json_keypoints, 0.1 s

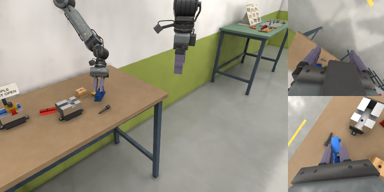R 410 -184 99, 59 4 -81, 7 -100 0, 23. L 593 243 353, 0 0 -100, 100 -8 0, 94. Base. Camera 1291 230 644, -83 -15 -53, -17 99 -1
{"right": {"points": [340.2, -188.6, 196.7, 408.9, -162.4, 99.4, 412.0, -205.3, 99.6]}, "left": {"points": [593.2, 243.5, 473.1, 650.1, 238.6, 353.1, 536.5, 248.2, 353.0]}, "base": [0.0, 0.0, 0.000]}

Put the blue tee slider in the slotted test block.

{"right": {"points": [345.9, -188.3, 197.7, 416.8, -184.7, 100.5, 415.1, -204.6, 100.5]}, "left": {"points": [593.4, 243.6, 473.2, 650.3, 238.7, 353.2, 536.7, 248.3, 353.1]}, "base": [0.0, 0.1, 0.000]}
